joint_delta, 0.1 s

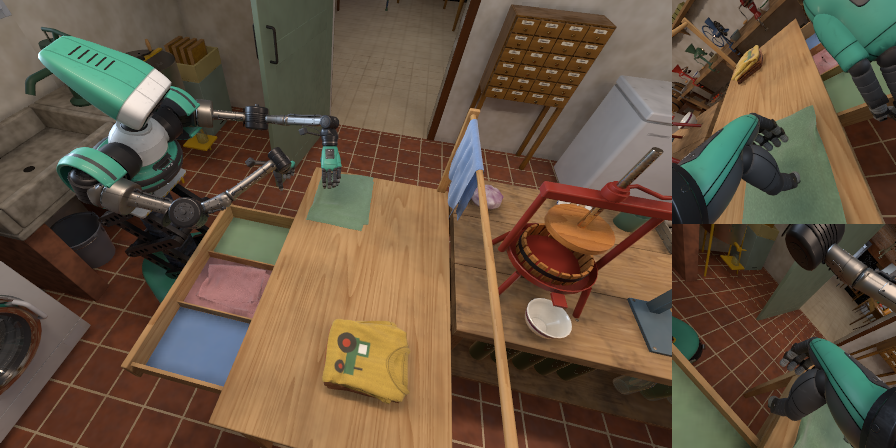R joints 88 -1 -57 61 89 -88 -53, 525 137 894, 0 0 -100, -34 94 0, 50, tips 15 14 124, 21 79 125, 4 80 125, -13 80 122, -28 82 110. L joints 91 28 -50 46 89 -85 -58, 687 206 894, 0 0 -100, -34 94 0, 49, tips 15 -15 125, 21 -79 126, 4 -80 125, -13 -80 122, -27 -81 109. Torso joints 155. Base. Camera 950 -693 1732, -15 63 -76, 96 28 5

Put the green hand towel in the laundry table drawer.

R501498500497500500499499t500500500r500499500l500500500 L501499500497500500498501t500500500i500500500m500500500r500500500l500500500 B517546467
